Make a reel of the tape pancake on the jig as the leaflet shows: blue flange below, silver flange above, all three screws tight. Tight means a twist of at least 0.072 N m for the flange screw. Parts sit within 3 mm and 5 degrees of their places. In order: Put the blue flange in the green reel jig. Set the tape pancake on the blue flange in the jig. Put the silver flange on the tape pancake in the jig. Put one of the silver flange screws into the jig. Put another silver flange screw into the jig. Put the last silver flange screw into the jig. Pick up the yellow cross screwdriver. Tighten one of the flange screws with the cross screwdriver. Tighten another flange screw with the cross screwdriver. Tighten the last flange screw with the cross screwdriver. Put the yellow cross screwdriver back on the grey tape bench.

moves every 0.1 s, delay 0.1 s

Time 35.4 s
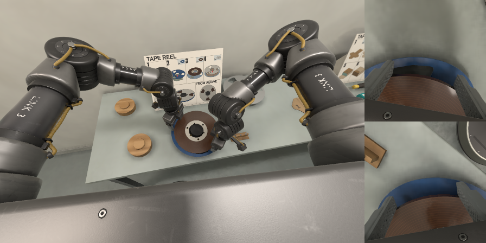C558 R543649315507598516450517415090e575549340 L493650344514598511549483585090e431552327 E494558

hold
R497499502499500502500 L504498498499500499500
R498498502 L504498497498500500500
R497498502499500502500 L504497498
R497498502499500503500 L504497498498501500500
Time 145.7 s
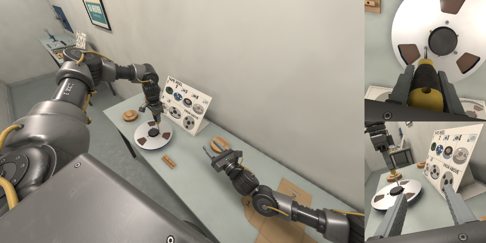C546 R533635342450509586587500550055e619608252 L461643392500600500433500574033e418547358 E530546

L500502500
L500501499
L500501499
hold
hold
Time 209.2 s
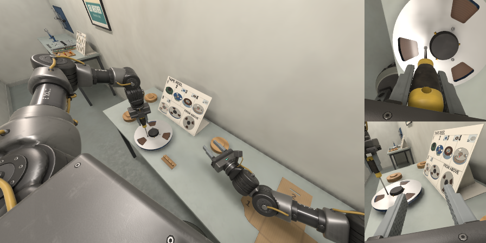C546 R533635342450509586587500550055e619607252 L441645385500600500593500535033e399548350 E530546

L499501500500555500500e498501499
L499501500500555500500
L499501500500555500500
L499501500500555500500
L499502501500555500500
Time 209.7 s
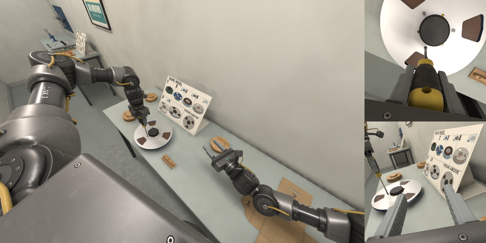C546 R533634342450509586587500550055e619607252 L441644385500600500581500441033e399547350 E530546

L500502502499554500500
L500502502499555500500e501501501
L500502503499556500500
L499502501500552499500
L499502501500532499500
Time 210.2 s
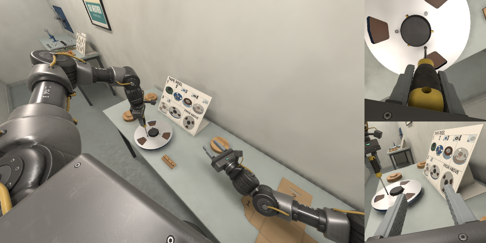C546 R533635342450509586587500550055e619607252 L440644386500600500494500400033e400546351 E530546

L500502500500513500500
L501502501
L500502500500500500500
hold
hold
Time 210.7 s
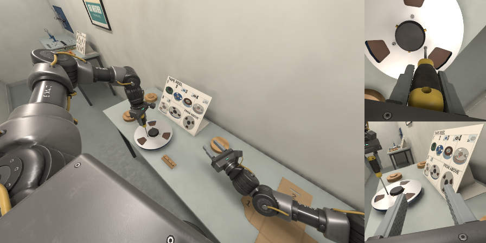C546 R533635342450509586587500550055e619607252 L440644386500600500465500406033e401546351 E530546

L500500500
L500498500
L500496500
L500495500500496500500
L500497499500478500500
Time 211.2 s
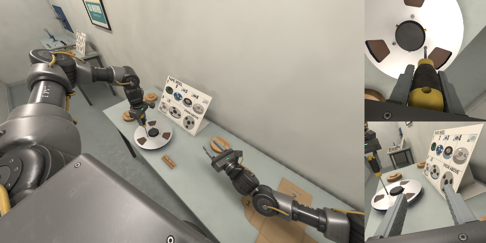C546 R533635342450509586587500550055e619607252 L440644386500600500466500406033e400546350 E530546

L500499498500457500500
L500500498500447500500
L500500499500446500500
L500499499500446500500
L501499499500445500500e501502500
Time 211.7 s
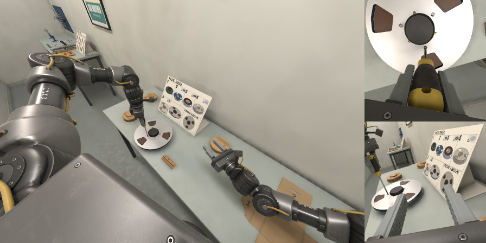C546 R533635342450509586587500550055e619607252 L440643386500600500535500406033e399548349 E530546

L501499498500445500500
L501500499500445500500
L501500499500445500500
L502500500500445500500
L501500500499445500500
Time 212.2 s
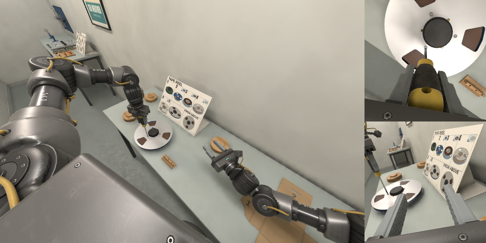C546 R533635342450509586587500550055e619607252 L441643385500600500597500477033e398550349 E530546

L501499501499445500500e502501501
L501499500500446500500
L501500500500445500500
L501501499500445500500
L501500500500445500500
